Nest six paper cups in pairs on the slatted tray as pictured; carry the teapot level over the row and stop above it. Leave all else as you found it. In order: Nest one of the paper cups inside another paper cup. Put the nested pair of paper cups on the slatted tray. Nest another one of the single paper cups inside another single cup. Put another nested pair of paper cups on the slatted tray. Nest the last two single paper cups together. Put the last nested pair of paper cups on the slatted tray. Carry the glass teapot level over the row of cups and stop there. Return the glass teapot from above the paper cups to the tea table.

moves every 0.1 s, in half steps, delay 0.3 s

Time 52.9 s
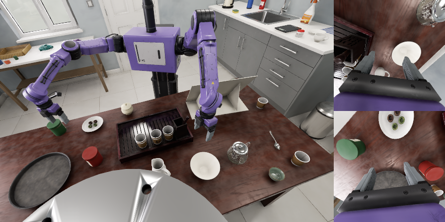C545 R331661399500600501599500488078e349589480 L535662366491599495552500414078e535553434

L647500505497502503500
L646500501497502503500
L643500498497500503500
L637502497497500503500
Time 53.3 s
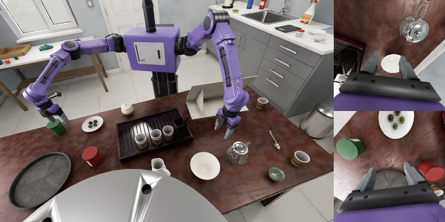C545 R331661399500600501599500488078e349589480 L560662366488599494551500414056e549556436

L631512497497500503500
L616524497497500503500
L583538499497500503500
L546544500
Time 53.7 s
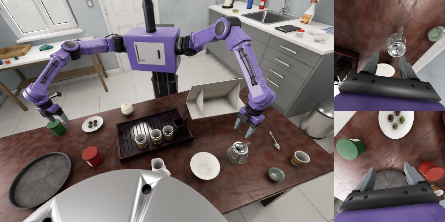C545 R331661399500600501599500488078e349589480 L583662366486599492551501414056e563563438

L515534500
hold
hold
L500500500
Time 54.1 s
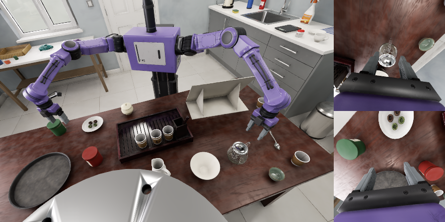C545 R331661399500600501599500488078e349589480 L597669366483598491550501414056e571573437

hold
hold
hold
L496516499
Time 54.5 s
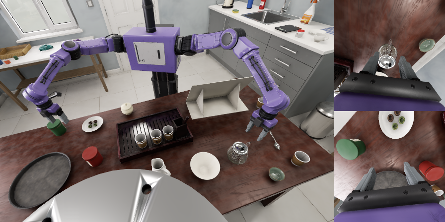C545 R331661399500600501599500488078e349589480 L597670366484598491551500414056e571574437

L494534498
L491566496500498500500
L491592494
L491612494
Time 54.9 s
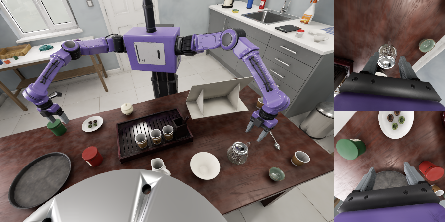C545 R331661399500600501599500488078e349589480 L597671365484598491551500414056e571575437

L496616493500498500500
L499602496
L503584497
L503564497
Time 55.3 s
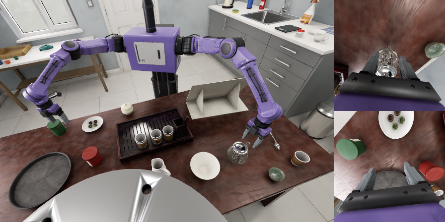C545 R331661399500600501599500488078e349589480 L595686364484598491551501414056e571583433

L503550497
L501532498
hold
hold
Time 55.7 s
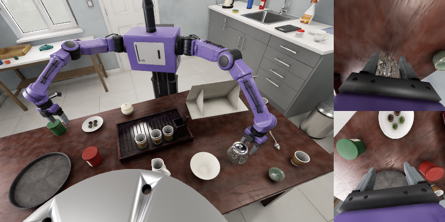C545 R331661399500600501599500488078e349589480 L595700364484598491552501414056e570596430

L500500500500500500460
L500498500500500500460
L500500500500500500464
hold
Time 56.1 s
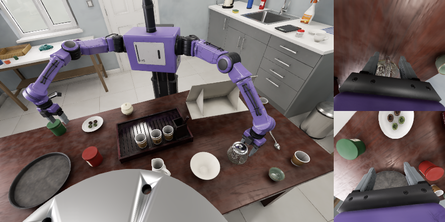C545 R331661399500600501599500488078e349589480 L595703364484598491552501414052e570600429

L500498500
L500486500
L499468498
L499436498499506502500
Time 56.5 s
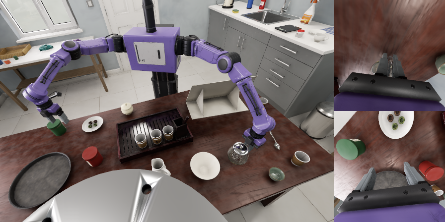C545 R331661399500600501599500488078e349589480 L596703364484598491552501414015e570600429

L498408499499512502500
L501382504499520502500
L498370506499524502500e506412524
L490364506499526502500
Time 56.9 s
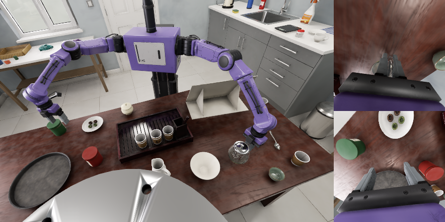C545 R331661399500600501599501488078e349589480 L596698363484598492550501414015e570597430

L477364502499526502500
L455374497499526502500
L432390492499528502500
L406420488502532501500
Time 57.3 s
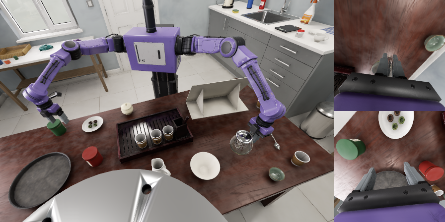C545 R331661399500600501599500488078e349590480 L595677364483598493538500408015e571582433

L384446484502534501500
L373472479501534502500
L370488476499530502500
L369496478499528502500
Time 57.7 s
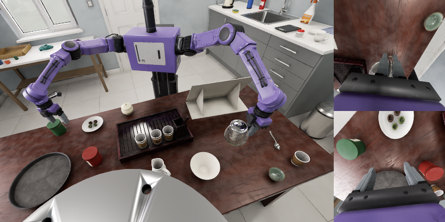C545 R331661399500600501599500488078e349590480 L583660363482598497522500402015e568570437

L367498480499526502500
L366496482499526504500
L365496485499526504500
L362496483499526504500
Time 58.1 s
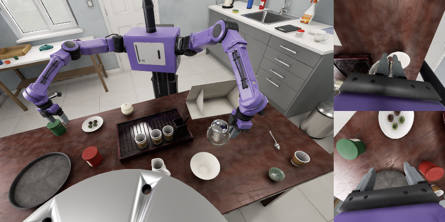C545 R331661399500600501599500488078e349590480 L562658359483598500505501400015e560565434

L361496480499526502500
L362496476499524502500
L365496477499526502500
L369496478499526502500
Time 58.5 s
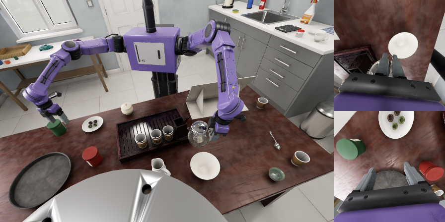C545 R331661399500600501599500488078e349589480 L539658356482598503489501401015e550564431

L373496481499528502500
L371498487501532502500
L367500494501534504500
L367502504499534504500
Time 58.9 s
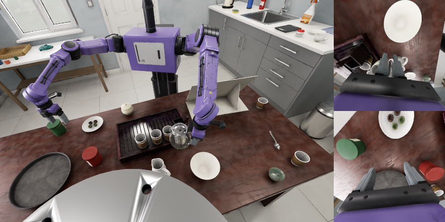C545 R331661399500600501599500488078e349589480 L516658352483598505474501403015e539566426

L369500511499530502500
L369498518499526502500
L367496519501522502500
L367496525499520502500
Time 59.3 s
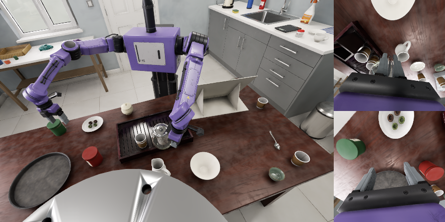C545 R331661399500600501599500488078e349589480 L494659351484598509456501410015e527572422

L367496534499520502500
L370496540499522502500
L375494542501522502500
L393494538501520502500
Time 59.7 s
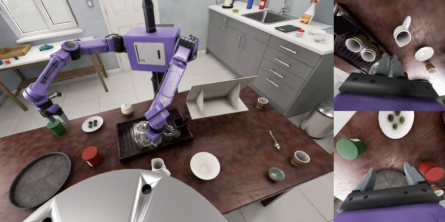C545 R331661399500600501599500488078e349589480 L472659355486598511445501417015e515576422

L415494534501518502500
L442494526501514502500
L460496518
L478496513501504502500
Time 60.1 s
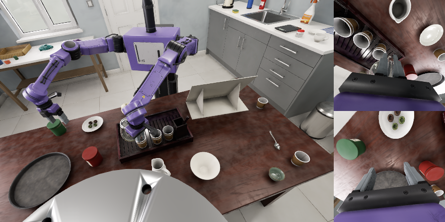C545 R331661399500600501599500488078e349590480 L451658361487598512435501424015e504580424

hold
hold
hold
hold
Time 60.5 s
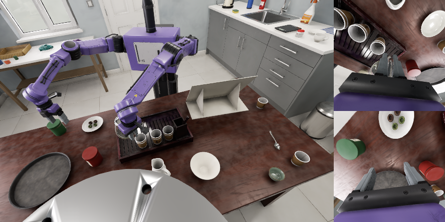C545 R331661399500600501599500488078e349590480 L445658364487598513431501427015e499582425

L515496506
L532496511
L555494519e537438508
L574494524
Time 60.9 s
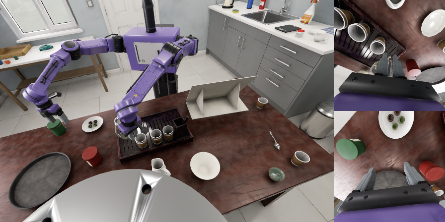C545 R331661399500600501599500488078e349590480 L445658365487598513431501428015e499582425

L586496527
L590498526
L592500528
L591500532
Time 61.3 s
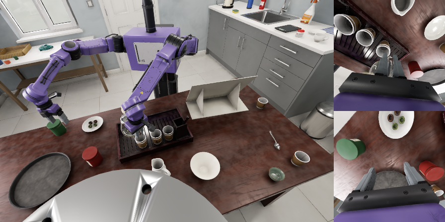C545 R331661399500600501599500488078e349590480 L454658367487598513431500428015e504574426

L590498534
L588494533
L589492530
L588494527
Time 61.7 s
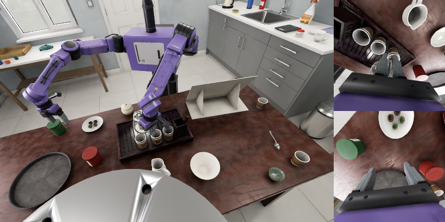C545 R331661399500600501599500488078e349590480 L469659372487598513431500428015e514564428

L588494527
L584492526
L573492523
L557494519
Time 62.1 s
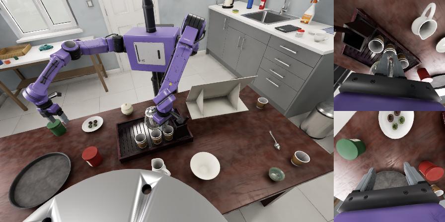C545 R331661399500600501599500488078e349590480 L484658377487598513431500428015e524557431

L534498513
L515498506501500502500
hold
hold
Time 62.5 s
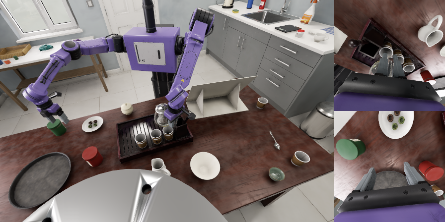C545 R331661399500600501599500488078e349590480 L496657380487598513431500428015e533553434

hold
L501496502502500501500
hold
hold
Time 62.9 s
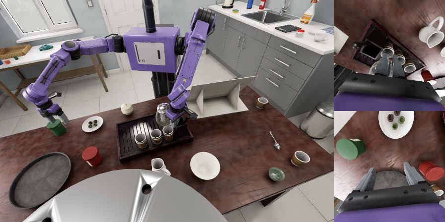C545 R331661399500600501599500488078e349589480 L496658381486598513431500428015e535553435

L500498500
hold
hold
hold
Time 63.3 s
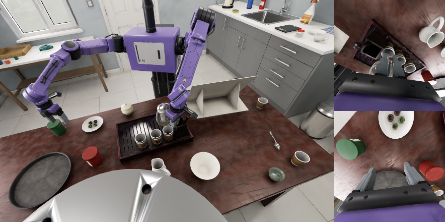C545 R331661399500600501599500488078e349589480 L497658381487598514431501428015e535553435

hold
hold
hold
hold
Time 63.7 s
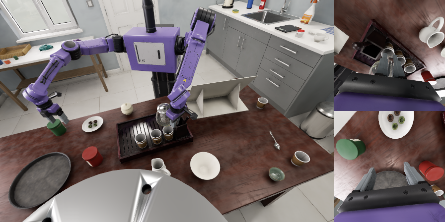C545 R331661399500600501599500488078e349589480 L497658381487598514431501428015e534553435

hold
hold
hold
hold
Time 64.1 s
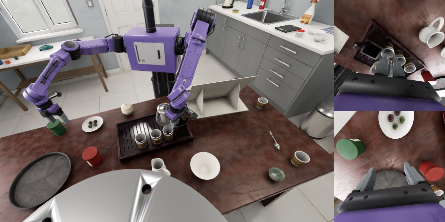C545 R331661399500600501599500488078e349589480 L497658381487598514431501428015e534553435

hold
hold
hold
hold
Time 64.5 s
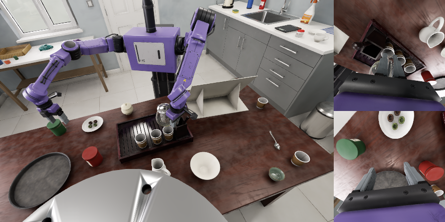C545 R331661399500600501599500488078e349589480 L497658381487598514431501428015e534553435

hold
hold
hold
hold
